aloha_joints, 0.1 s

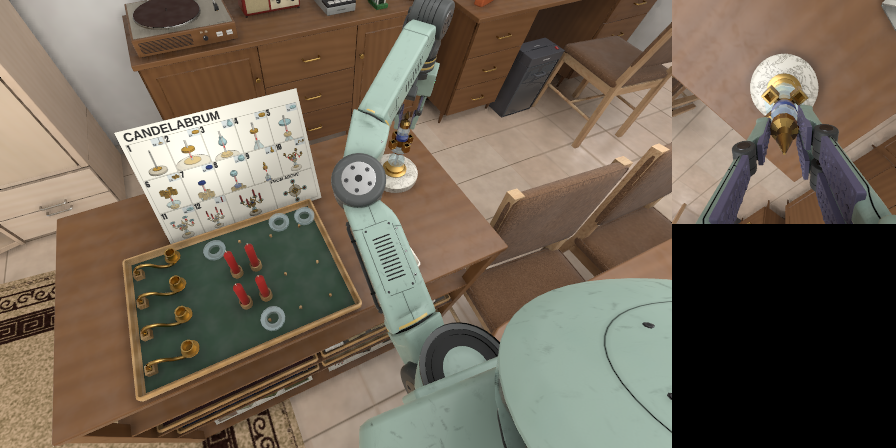R joints -12 110 74 57 81 114 167, 798 -196 210, 0 0 -100, 61 79 0, 26. Torso joints 615. Base. Camera 211 206 763, 52 -19 -83, -32 -95 2
[-0.202, 1.915, 1.285, 0.995, 1.417, 1.984, 2.918, 0.21, 0.615, 0.000, 0.000, 0.000]

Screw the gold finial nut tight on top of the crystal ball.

[-0.201, 1.915, 1.285, 0.995, 1.417, 1.984, 2.918, 0.34, 0.615, 0.000, 0.000, 0.000]
